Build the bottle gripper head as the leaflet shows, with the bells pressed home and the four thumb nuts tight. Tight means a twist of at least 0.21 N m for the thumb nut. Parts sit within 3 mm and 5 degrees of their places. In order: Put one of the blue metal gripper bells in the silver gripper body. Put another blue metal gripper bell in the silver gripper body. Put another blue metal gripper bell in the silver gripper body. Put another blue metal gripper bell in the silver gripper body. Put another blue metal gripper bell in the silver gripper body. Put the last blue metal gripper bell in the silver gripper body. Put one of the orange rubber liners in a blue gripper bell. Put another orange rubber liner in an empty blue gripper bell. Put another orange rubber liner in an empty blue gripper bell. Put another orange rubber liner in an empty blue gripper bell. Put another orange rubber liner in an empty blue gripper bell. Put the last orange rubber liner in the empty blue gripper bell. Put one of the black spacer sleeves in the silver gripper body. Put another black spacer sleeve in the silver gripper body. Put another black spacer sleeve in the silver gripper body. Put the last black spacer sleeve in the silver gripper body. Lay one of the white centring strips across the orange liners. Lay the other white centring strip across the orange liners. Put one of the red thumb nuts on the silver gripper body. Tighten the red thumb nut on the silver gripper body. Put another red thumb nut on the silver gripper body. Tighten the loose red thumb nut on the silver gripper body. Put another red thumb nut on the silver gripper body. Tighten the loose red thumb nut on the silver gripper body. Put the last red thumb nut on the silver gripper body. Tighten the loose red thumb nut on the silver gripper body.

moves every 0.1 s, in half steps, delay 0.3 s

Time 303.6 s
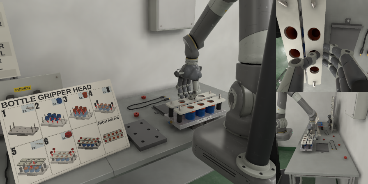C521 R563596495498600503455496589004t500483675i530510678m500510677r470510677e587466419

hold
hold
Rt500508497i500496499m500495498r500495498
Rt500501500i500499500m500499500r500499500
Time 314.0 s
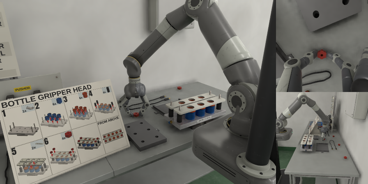C521 R494619500500600500400500495028t500473676i530625657m500524679r470624657e562489460

R498492499t500512496i500492506m500483494r500492506
R500488500i500492506m500483494r500492506
R500486500i500492506r500492505
R500488500i500492505r500492505
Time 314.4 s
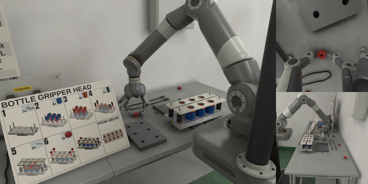C521 R494618500500600500400500495025t500474676i530617664m500523677r470616664e562489460

R498490499i500493505r500492505
R500494500r500492505
Ri500496502r500492505
Ri500501499r500493503
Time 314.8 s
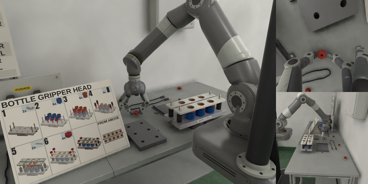C521 R494616500500600500400500495025t500474676i530607671m500523677r470606670e562488459

Ri500502499
R498498499i500498501r500497501
R498494499i500497502r500498501
R501488498i500499500
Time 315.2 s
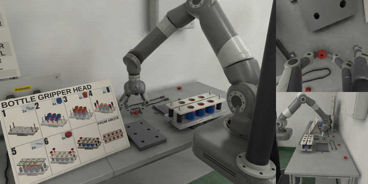C521 R494615500500600500400500495025t500474676i530607671m500523677r470597675e563488459

R504480498500498500500i500499500
R507472498500494500500
R514464495498490499500i500496502
R523458490498484499500i500495502
